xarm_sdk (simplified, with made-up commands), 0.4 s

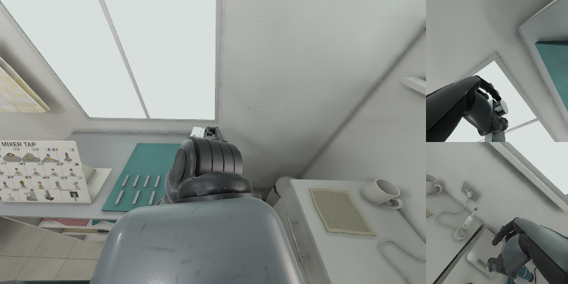R 559 -137 291, 0 0 -100, 100 -9 0, 15, tips 17 25 123, 25 68 125, 6 44 75, -13 40 66. L 49 659 153, -92 39 1, -39 -90 -18, 21, tips 18 -20 124, 26 -71 125, 6 -43 66, -13 -41 59. Base. Head 85 46. Camera 57 80 682, 6 69 -72, 100 -9 0
right.set_servo_cartesian([558.5, -137.3, 291.2, 179.9, 0.2, 84.6])
right.set_gripper_position(130)
right.move_thumb(16.9, 24.7, 123.4)
right.move_index(25.4, 68.1, 124.9)
right.move_middle(5.6, 43.6, 74.5)
right.move_ring(-13.1, 40.4, 66.3)
left.set_servo_cartesian([49.5, 659.5, 153.5, -87.9, 79.4, 69.0])
left.set_gripper_position(182)
left.move_thumb(17.8, -20.1, 124.1)
left.move_index(25.7, -71.0, 124.7)
left.move_middle(5.6, -43.3, 66.3)
left.move_ring(-13.3, -40.7, 59.0)
base.move(0.0, 0.0, 0.0)
head.move(84.9, 46.0)

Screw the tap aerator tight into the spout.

right.set_servo_cartesian([559.0, -137.2, 290.9, 180.0, 0.2, 84.6])
right.set_gripper_position(131)
right.move_thumb(17.1, 24.5, 123.3)
right.move_index(25.8, 68.1, 124.8)
right.move_middle(5.6, 43.6, 74.6)
right.move_ring(-13.4, 41.2, 65.5)
left.set_servo_cartesian([50.0, 661.1, 153.8, -88.2, 79.4, 69.5])
left.set_gripper_position(115)
left.move_thumb(16.5, -28.3, 123.6)
left.move_index(25.5, -71.3, 124.9)
left.move_middle(5.6, -43.7, 74.5)
left.move_ring(-13.4, -40.3, 66.8)
